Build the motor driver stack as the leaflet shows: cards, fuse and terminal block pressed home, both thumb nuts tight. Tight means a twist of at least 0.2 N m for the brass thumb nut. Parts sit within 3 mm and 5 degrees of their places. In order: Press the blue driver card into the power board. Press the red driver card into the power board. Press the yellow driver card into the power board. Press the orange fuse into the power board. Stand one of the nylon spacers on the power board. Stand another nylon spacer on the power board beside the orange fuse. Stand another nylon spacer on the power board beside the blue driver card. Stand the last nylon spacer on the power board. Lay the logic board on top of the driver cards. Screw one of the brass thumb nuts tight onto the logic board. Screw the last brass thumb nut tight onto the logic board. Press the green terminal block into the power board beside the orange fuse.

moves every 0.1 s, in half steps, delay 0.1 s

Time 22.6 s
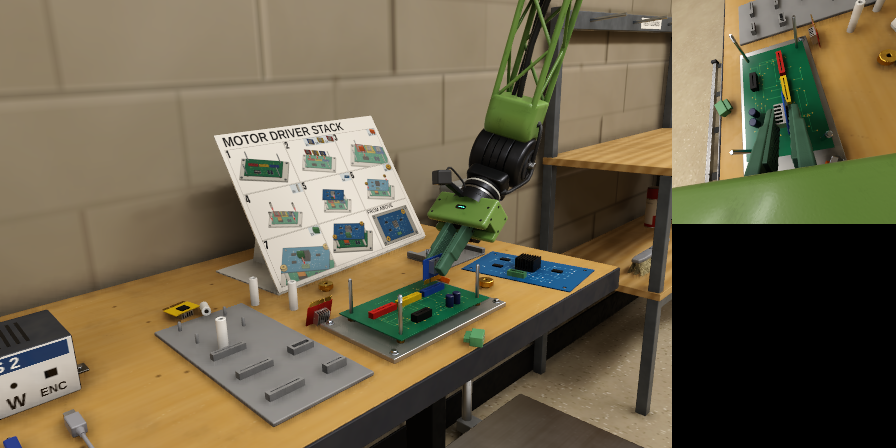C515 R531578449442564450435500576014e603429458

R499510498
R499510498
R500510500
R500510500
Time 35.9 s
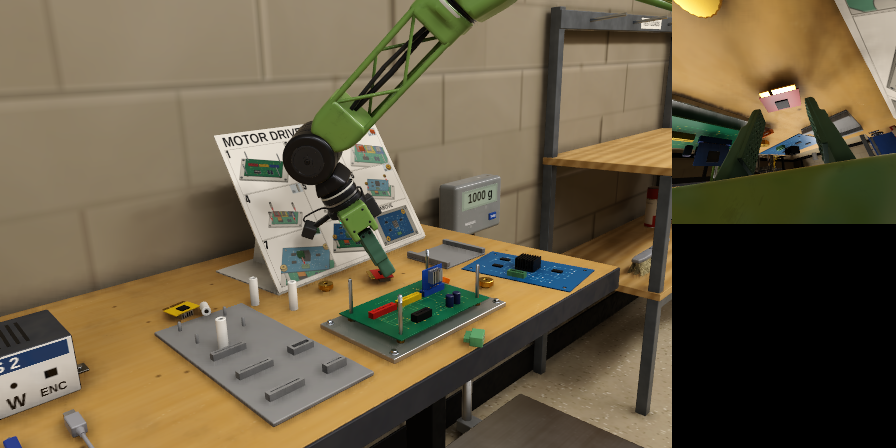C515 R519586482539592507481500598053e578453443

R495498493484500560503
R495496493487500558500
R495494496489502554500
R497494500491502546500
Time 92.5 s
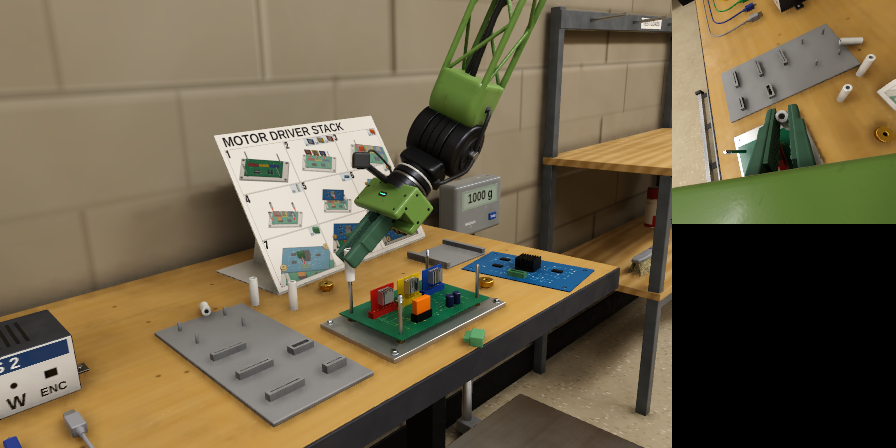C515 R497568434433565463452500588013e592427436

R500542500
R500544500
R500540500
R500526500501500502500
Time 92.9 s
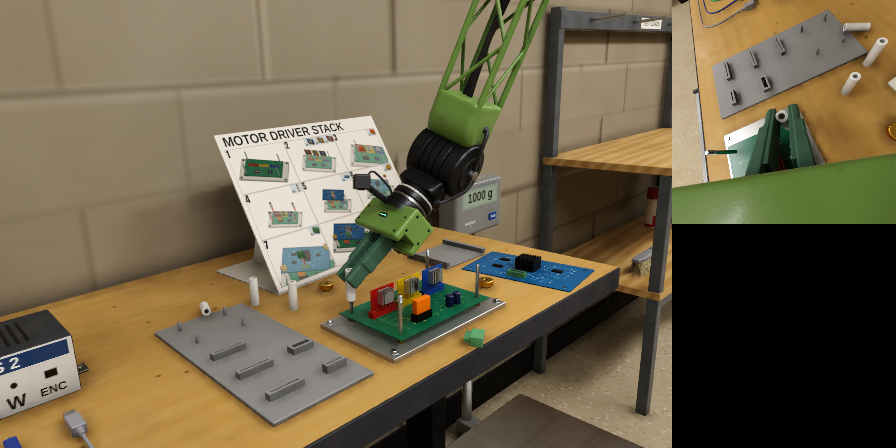C515 R497577434433564463452500588013e588434437

R500514500
hold
hold
hold
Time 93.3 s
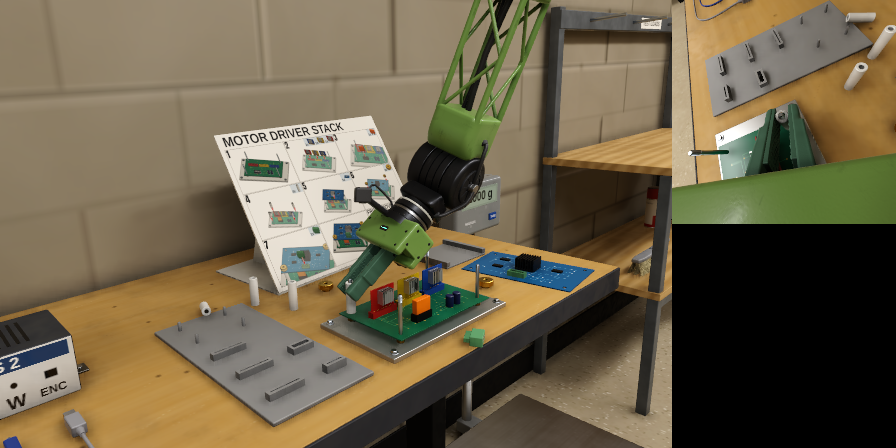C515 R497580434433564463452500588013e587435438

R500500500500500500510
R500500500500500500508
hold
hold
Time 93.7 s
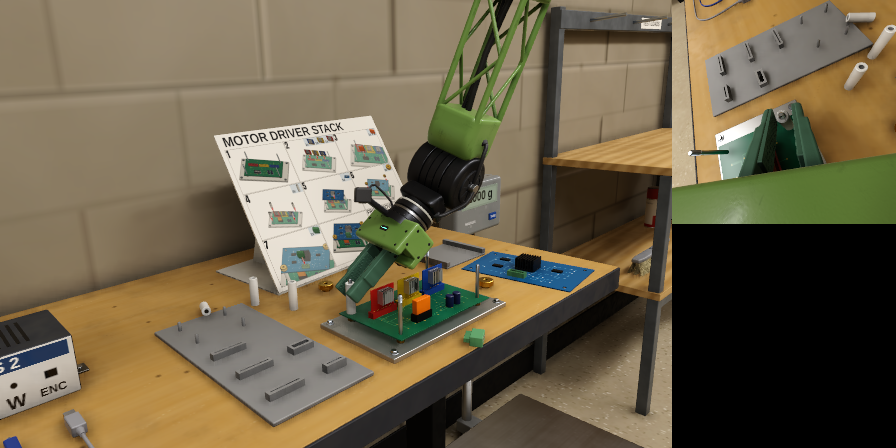C515 R497580434433564463452500588021e587435438

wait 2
R504496502
R509490506
R516476508
R517462510
R512446514500502500500
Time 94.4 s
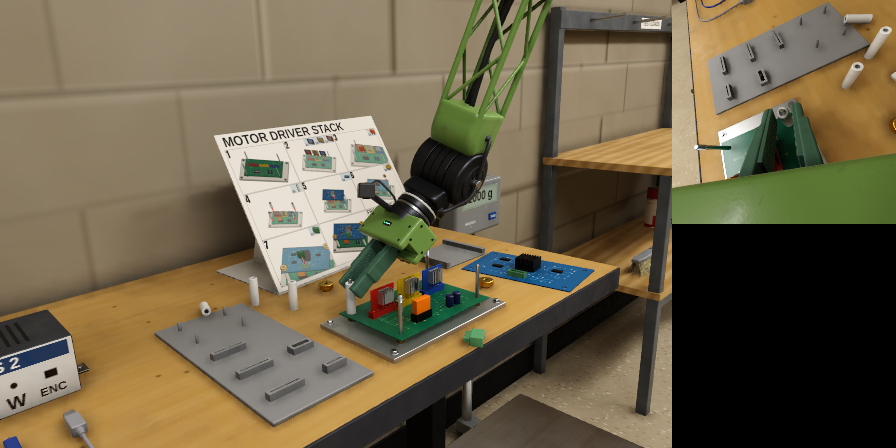C515 R500576435433564463452500588021e590431438

R502440516500506500503
R480452524500514500500
R457472536500524500503
R433506550500534500500
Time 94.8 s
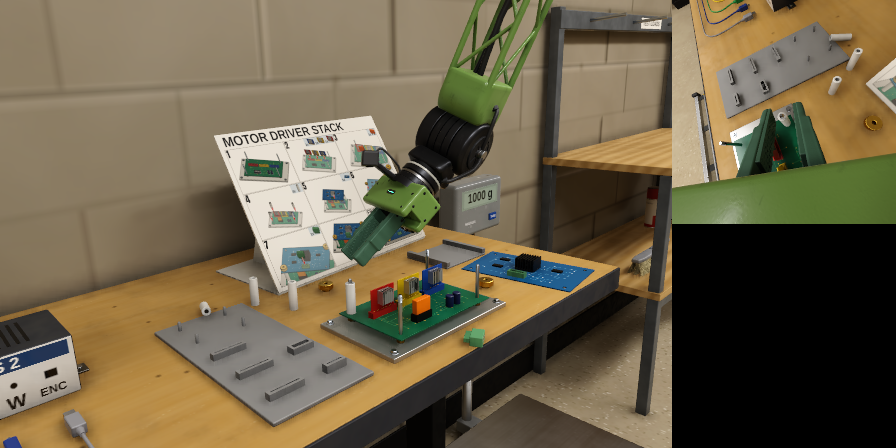C515 R498565440430564468459500591026e594425436

R424528559500542500500
R429542555500540500500
R442540543500532500500
R461534528500520500500
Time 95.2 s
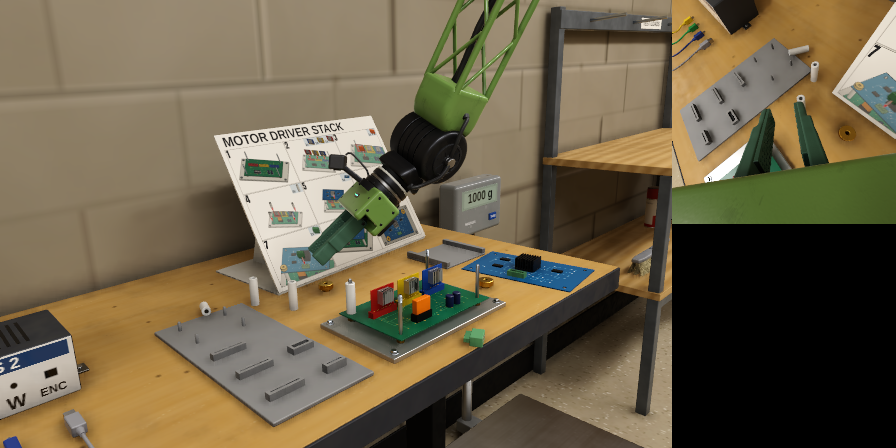C515 R483571451424564488484500599027e587434435

R476526515500512500500
R489514505
R496508501
R498504501
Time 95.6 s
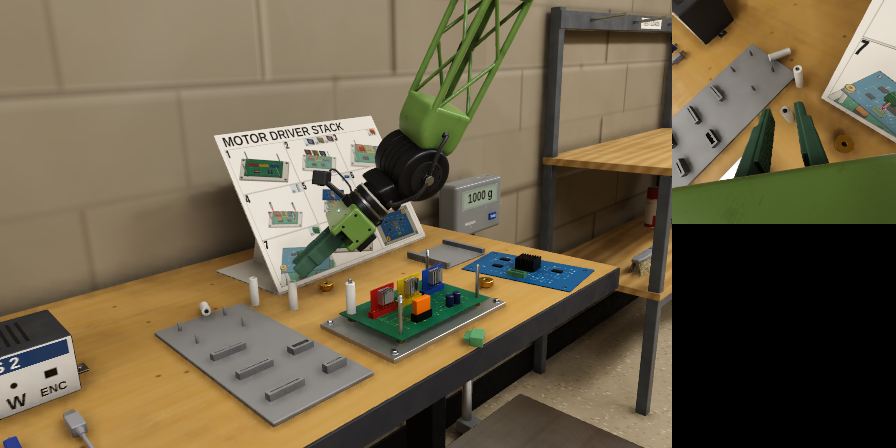C515 R478576454424564493491501600027e584437435

hold
hold
hold
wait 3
R497506500
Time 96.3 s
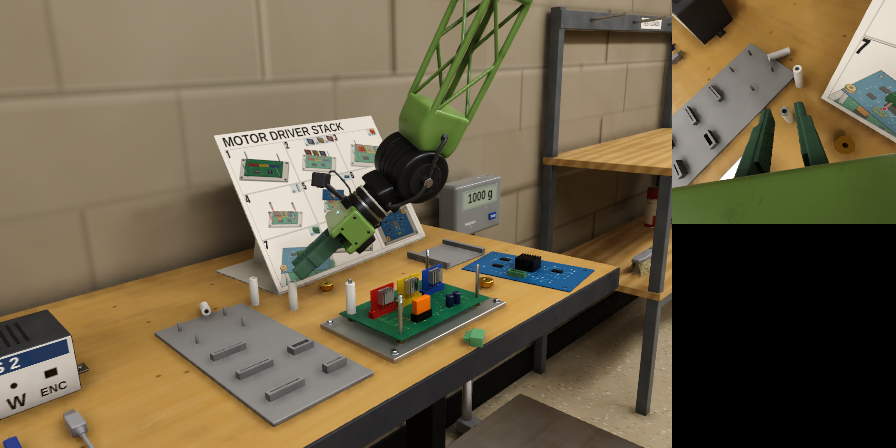C515 R478576454424564493492501600027e584438435

R492516499
R486528498
R484534499
R486532498
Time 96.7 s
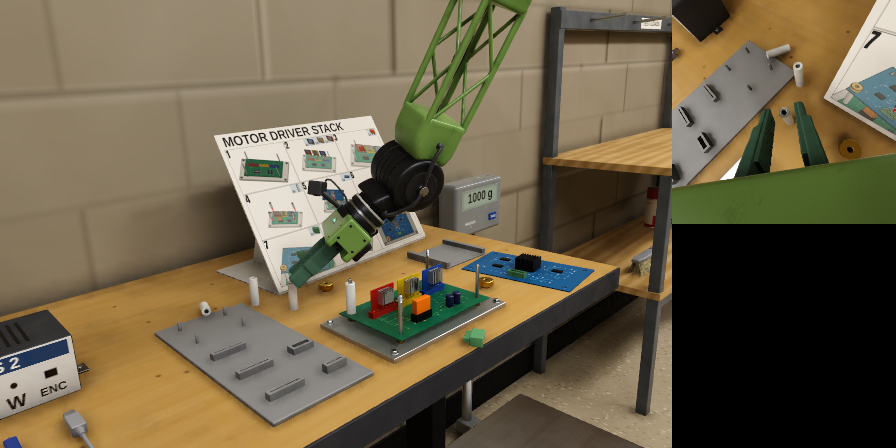C515 R476581454424564493491501600027e581442436

R489528498
R492520499
R493512500
R497502500
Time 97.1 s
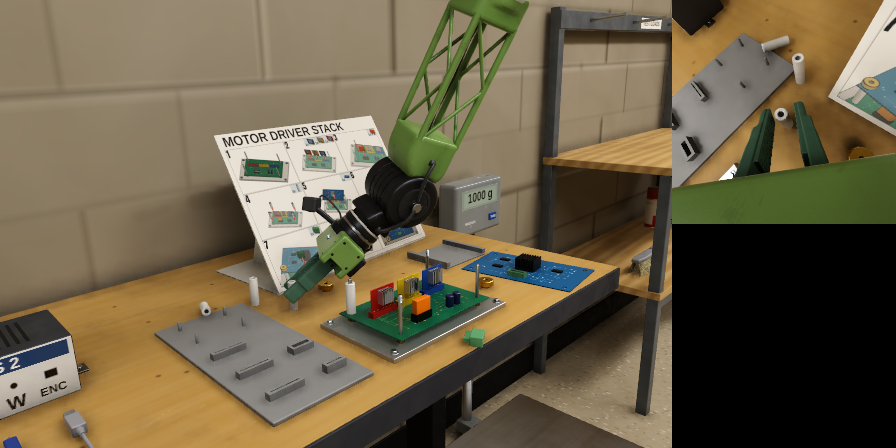C515 R474586453424564493491501600027e579446436

hold
hold
R500500500503500500474
hold
R499500498500500500500
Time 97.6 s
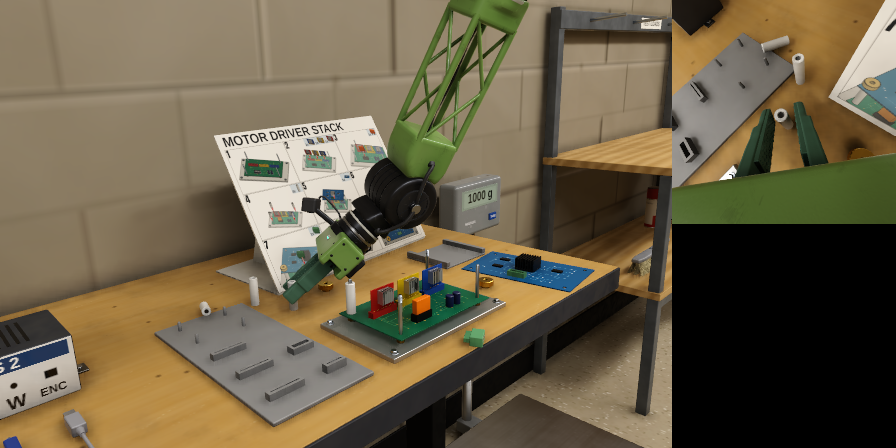C515 R474586453424564494492499600017e579446435

hold
hold
hold
R500494500
R500484500
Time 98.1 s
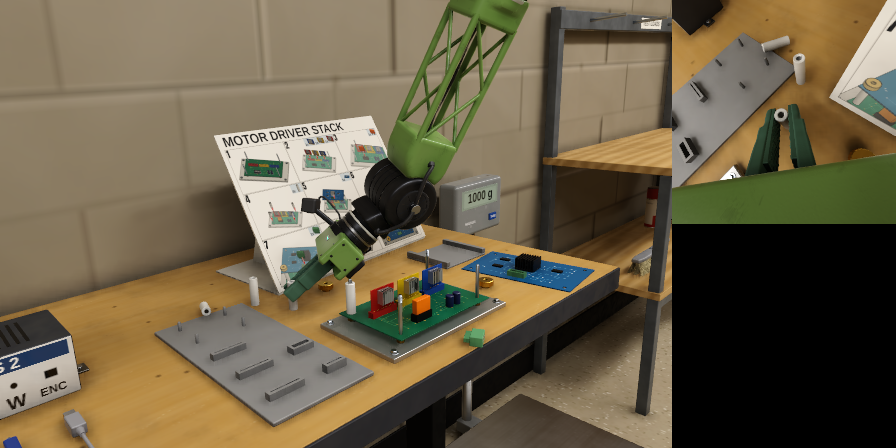C515 R474586453424564494492500600013e579446435

R500466500
R500450500
R508438494500498500500
R517434486500496500500
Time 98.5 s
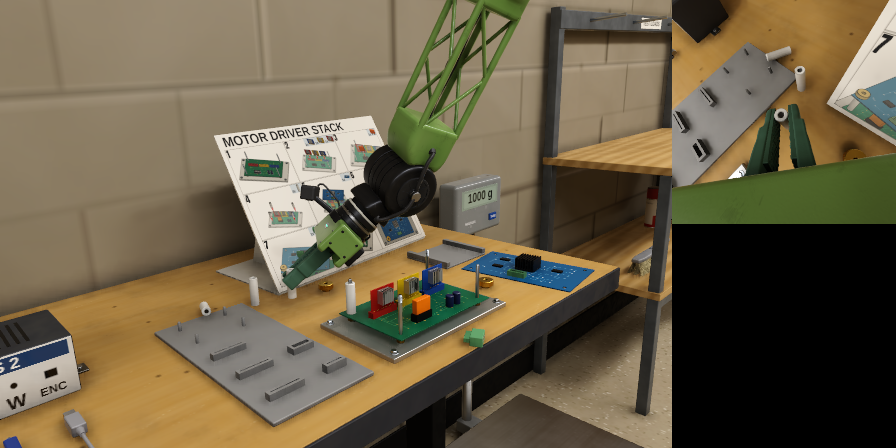C515 R474578453424564494491500600013e583439434

R532440470500490500500
R547454452500484500500
R564470435499480498500
R578480423499476498500
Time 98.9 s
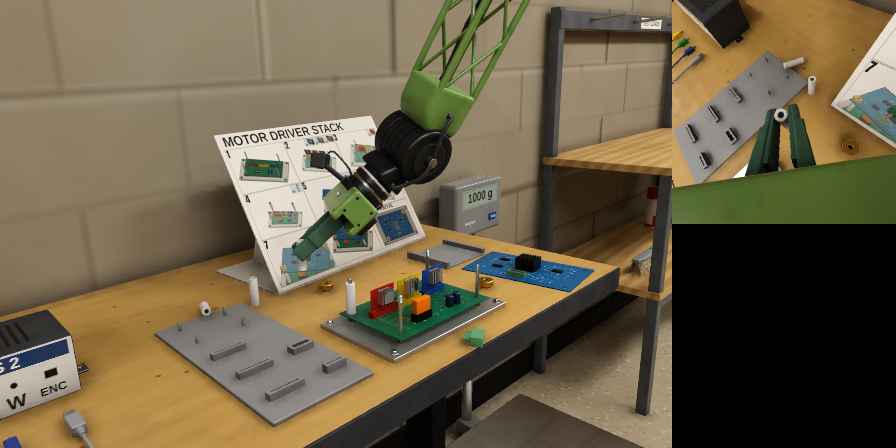C515 R482566446424564488483499599013e590427430

R586486417500472500500
R587490416500472500500
R584490418499472498500
R579494424499474498500
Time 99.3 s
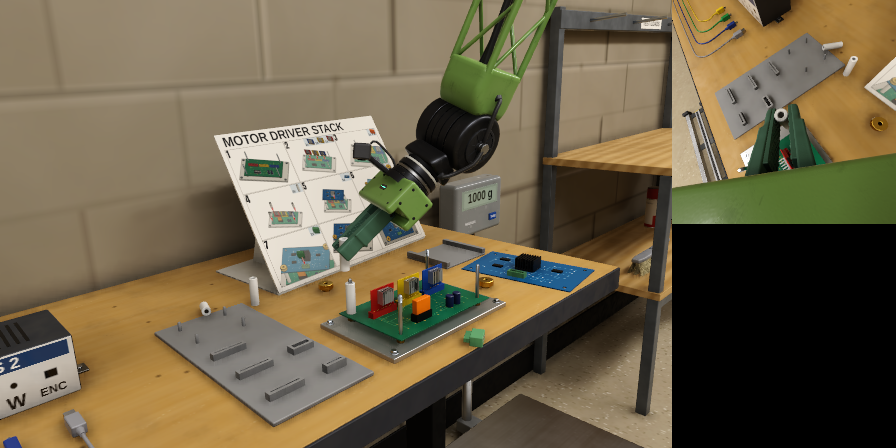C515 R500563428428564474465499594013e596418426

R565498439497480500500
R546504455497484500500
R528510473499490498500
R514514488500494500500
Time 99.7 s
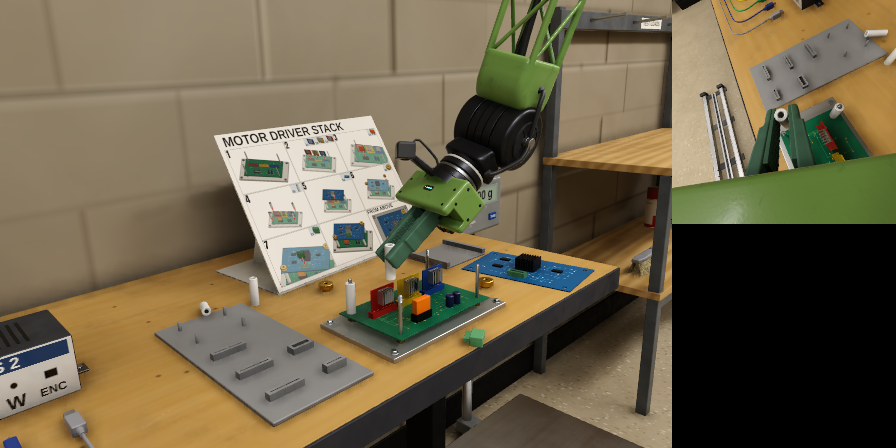C515 R512562417432564464453500588013e598416424

R505512497500498500500
R502508499
R500504500
hold
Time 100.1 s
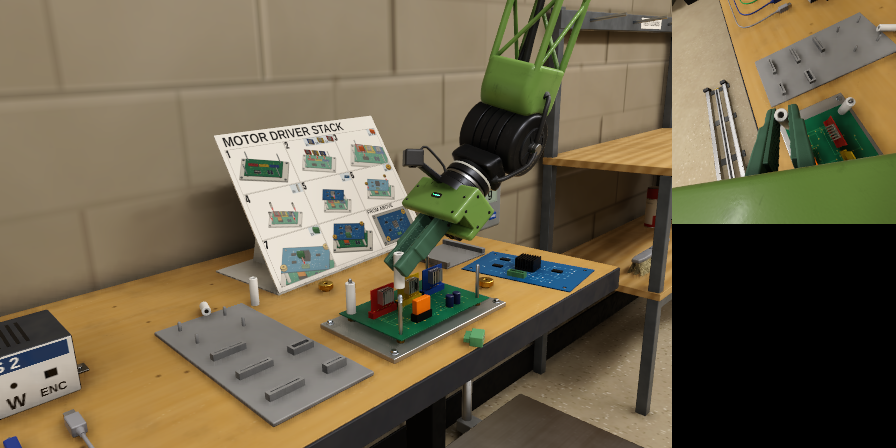C515 R513564416433564463452500588013e597417425

hold
hold
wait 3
R502506499
R502510499
